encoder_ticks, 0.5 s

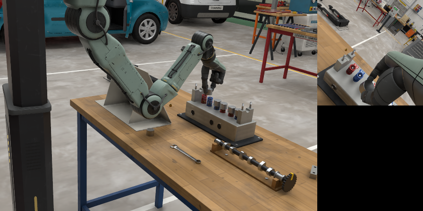R joints -11 32 107 7 -103 -8, 677 159 1044, -1 -1 -100, 92 38 -1, 15, tips 21 32 149, 21 78 150, 8 54 76, -13 52 67. Torso joints 656. Base. Camera -233 -1195 1549, 41 84 -35, 91 -42 7
1923,2410,3261,2124,881,1959,15,21,32,149,21,78,150,8,54,76,-13,52,67,656,0,0,2048

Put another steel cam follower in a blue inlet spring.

1885,2450,3147,2103,967,1980,0,22,51,144,24,60,144,8,54,76,-13,52,67,656,0,0,2048
